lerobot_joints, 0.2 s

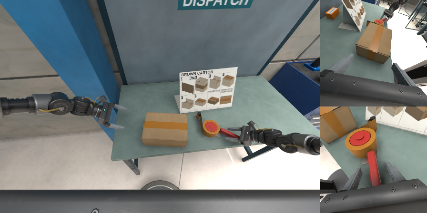R joints 60 66 -125 78 14 30 -120, 462 -443 882, 41 64 -64, 84 -54 0, 70. L joints 85 55 -121 104 -13 24 -125, 482 203 1038, 5 -82 -57, -100 -6 0, 110. Torso joints 899. Base. Head 0 52. Camera 126 0 1589, 62 0 -78, 0 -100 0
{"right_j1.pos": 60.5, "right_j2.pos": 65.8, "right_j3.pos": -124.7, "right_j4.pos": 77.9, "right_j5.pos": 14.0, "right_j6.pos": 29.8, "right_j7.pos": -120.4, "right_grip.pos": 64, "left_j1.pos": 84.5, "left_j2.pos": 55.2, "left_j3.pos": -120.9, "left_j4.pos": 104.2, "left_j5.pos": -12.5, "left_j6.pos": 23.9, "left_j7.pos": -124.5, "left_grip.pos": 100, "t1.pos": 899.1, "forward.pos": 0.0, "left.pos": 0.0, "turn_left.pos": 0.0, "pan.pos": 0.0, "tilt.pos": 51.5}

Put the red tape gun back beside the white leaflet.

{"right_j1.pos": 69.0, "right_j2.pos": 66.6, "right_j3.pos": -125.1, "right_j4.pos": 85.6, "right_j5.pos": -3.0, "right_j6.pos": 19.6, "right_j7.pos": -123.9, "right_grip.pos": 64, "left_j1.pos": 84.7, "left_j2.pos": 55.2, "left_j3.pos": -120.9, "left_j4.pos": 104.3, "left_j5.pos": -12.6, "left_j6.pos": 23.9, "left_j7.pos": -124.4, "left_grip.pos": 100, "t1.pos": 897.9, "forward.pos": 0.0, "left.pos": 0.0, "turn_left.pos": 0.0, "pan.pos": 0.0, "tilt.pos": 51.5}
